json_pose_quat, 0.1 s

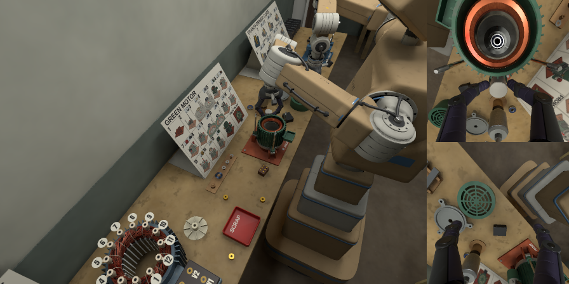R 255 -205 133, 0 -1 -100, -69 72 0, 126, tips 0 -75 146, 0 74 147. L 366 -15 123, 0 1 -100, 86 51 0, 31, tips 0 25 146, 0 -23 147. Base. Camera 145 753 862, 37 -54 -76, -88 -48 -9
{"right": {"position": [0.255, -0.205, 0.133], "rotation": [0.001, 0.375, -0.927, 0.003], "gripper": 0.126, "thumb": [0.000, -0.075, 0.146], "index": [0.000, 0.074, 0.147]}, "left": {"position": [0.366, -0.015, 0.123], "rotation": [0.002, -0.497, -0.867, -0.004], "gripper": 0.031, "thumb": [0.000, 0.025, 0.146], "index": [0.000, -0.023, 0.147]}, "base": [0.000, 0.000, 0.000]}

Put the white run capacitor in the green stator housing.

{"right": {"position": [0.255, -0.205, 0.134]}, "left": {"position": [0.366, -0.015, 0.124], "rotation": [0.002, -0.497, -0.867, -0.003], "gripper": 0.060, "thumb": [0.000, 0.039, 0.146], "index": [0.000, -0.038, 0.147]}}
